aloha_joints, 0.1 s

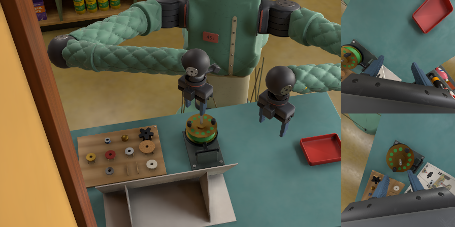R joints 107 35 -82 113 -70 101 -69, 634 -46 195, 0 0 -100, 50 86 0, 50. L joints 107 49 -83 110 107 -104 25, 689 214 203, 0 0 -100, 62 79 0, 75. Torso joints 456. Camera 1808 105 1514, -65 -13 -75, -16 99 -4
[1.872, 0.859, -1.452, 1.918, 1.876, -1.819, 0.445, 0.68, 1.864, 0.612, -1.425, 1.977, -1.230, 1.758, -1.199, 0.46, 0.456]

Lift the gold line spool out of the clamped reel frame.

[1.871, 0.858, -1.452, 1.918, 1.876, -1.819, 0.445, 0.68, 1.842, 0.590, -1.432, 2.003, -1.246, 1.732, -1.158, 0.46, 0.455]
